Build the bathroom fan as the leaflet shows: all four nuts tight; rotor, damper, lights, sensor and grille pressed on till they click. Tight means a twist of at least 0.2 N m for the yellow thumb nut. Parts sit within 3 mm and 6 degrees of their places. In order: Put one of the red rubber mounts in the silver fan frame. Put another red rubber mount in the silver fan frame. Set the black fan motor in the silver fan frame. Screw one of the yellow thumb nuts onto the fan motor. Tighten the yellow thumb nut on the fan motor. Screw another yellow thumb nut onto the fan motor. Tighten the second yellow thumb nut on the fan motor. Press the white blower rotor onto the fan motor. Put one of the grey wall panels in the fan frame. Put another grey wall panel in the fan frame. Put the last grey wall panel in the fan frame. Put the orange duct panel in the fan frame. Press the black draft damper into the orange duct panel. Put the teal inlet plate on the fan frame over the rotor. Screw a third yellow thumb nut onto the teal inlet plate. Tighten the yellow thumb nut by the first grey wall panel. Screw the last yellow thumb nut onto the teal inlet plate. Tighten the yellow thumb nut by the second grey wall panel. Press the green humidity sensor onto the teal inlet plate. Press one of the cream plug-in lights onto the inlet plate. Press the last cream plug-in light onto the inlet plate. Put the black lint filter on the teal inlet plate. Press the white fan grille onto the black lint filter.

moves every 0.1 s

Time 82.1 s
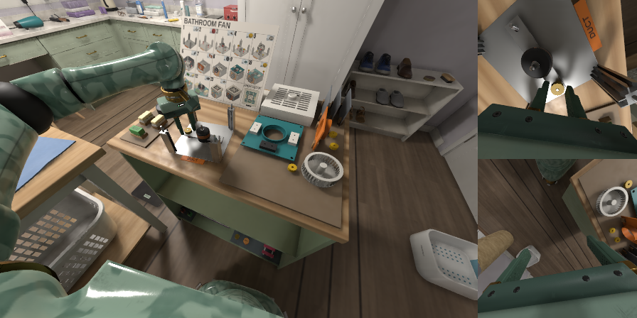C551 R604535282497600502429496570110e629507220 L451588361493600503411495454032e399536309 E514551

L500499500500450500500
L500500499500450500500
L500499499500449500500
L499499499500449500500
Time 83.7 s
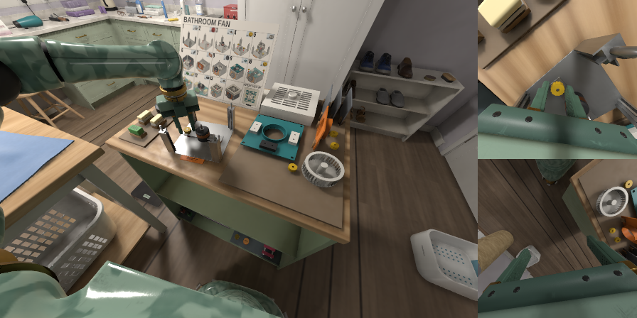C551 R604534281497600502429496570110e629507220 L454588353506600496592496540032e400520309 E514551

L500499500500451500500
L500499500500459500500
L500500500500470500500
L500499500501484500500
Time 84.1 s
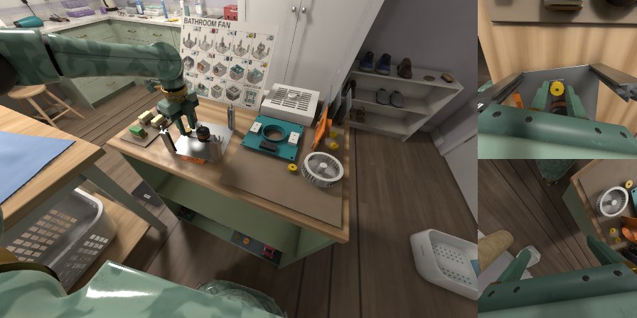C551 R604535282497600502429496570110e629507220 L456588355508600500560496580032e402516309 E514551

hold
hold
hold
L500501499499500500497
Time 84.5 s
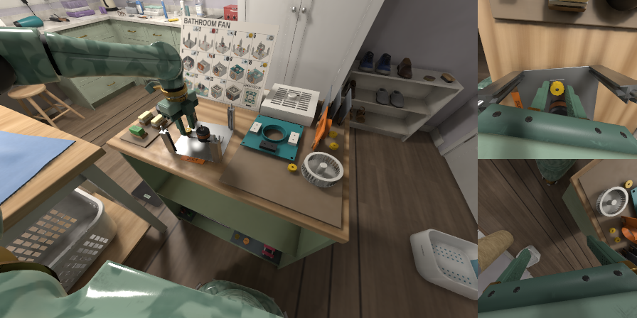C551 R604535282497600502429496570110e629507220 L456588355508600501557495582032e402516309 E514551

L500501499
L500501499500500500497
hold
L500499500500500500497
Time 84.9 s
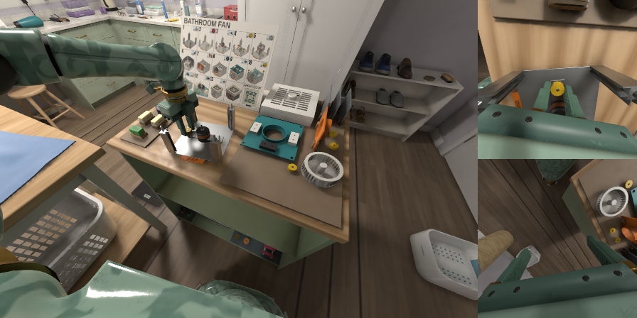C551 R604535282497600502429496570110e629507220 L456589355508600500557496582026e402516309 E514551

L500499500
L500499500500500500497
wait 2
L500499500500508500500
L499499500500518500500
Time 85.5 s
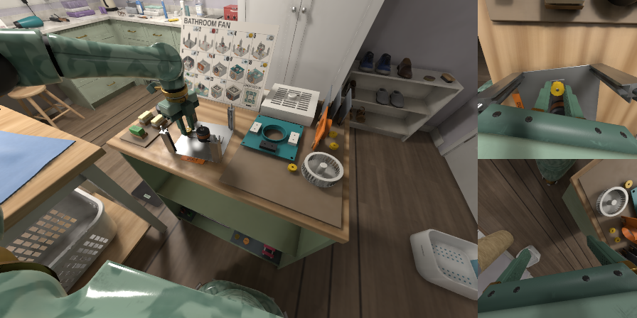C551 R604535282497600502429496570110e629507220 L456589354507600499563496577025e402517309 E514551

L499499500500529500500
L500499500501536500500
L500499500501540500500
L500499500500541500500
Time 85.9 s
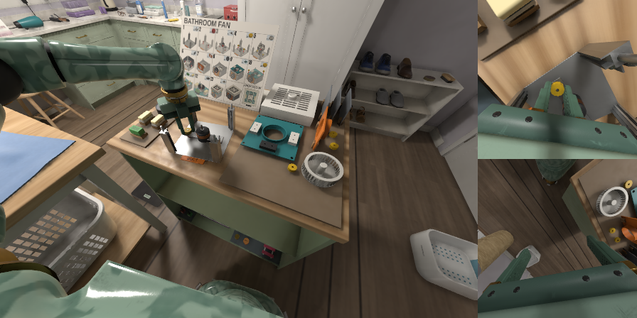C551 R604535282497600502429496570110e629507220 L454589353506600496594496535024e401520309 E514551

L500499500500541500500
L500499501500540500500
L500499500500541500500
L500499500500541500500
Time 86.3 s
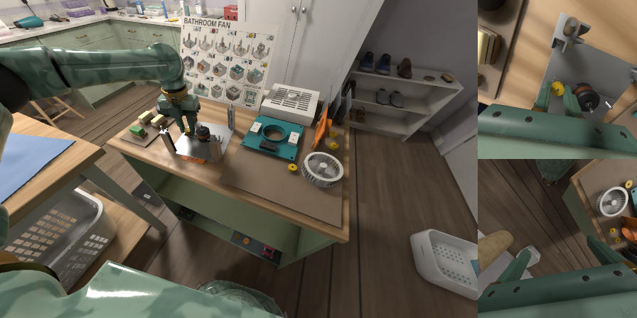C551 R604535282497600502429496570110e629507220 L452589353503600493597496476024e400524309 E514551

L500499500500541500500
L500498500500540500500
L500498500500540500500e499504500
L500498500500540499500
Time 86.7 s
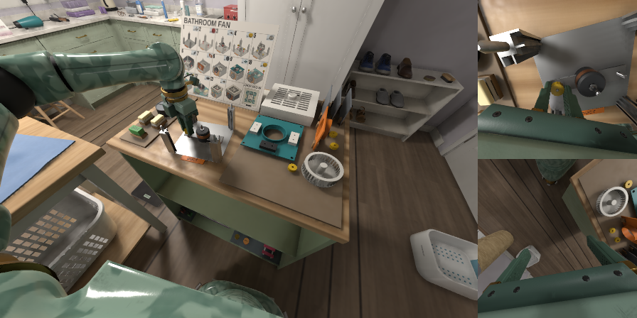C551 R604535282497600502429496570110e629507220 L450589354498600492567495426024e399526309 E514551

L500498500500533499500
L500499500500523500500
L500499500501512500500
hold
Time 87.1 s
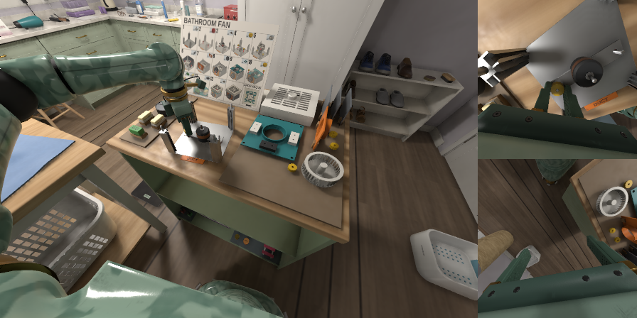C551 R604535282497600502429496570110e629507220 L449589355497600493543495410024e399528309 E514551

L500499500500501500500
hold
hold
L500499500500508500500
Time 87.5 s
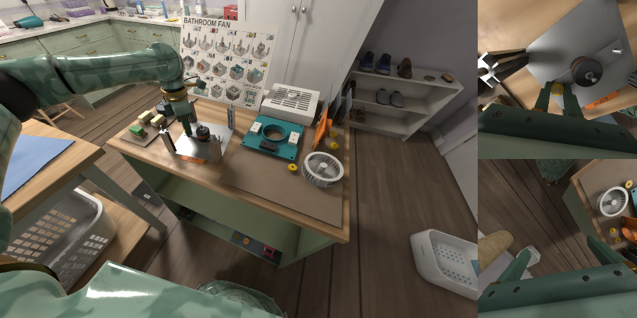C551 R604535282497600502429496570110e629507220 L449589355496600493541495409024e399528309 E514551

L500498500500518500500
L500499500500530500500
L500499500501538500500
L500499500500542500500
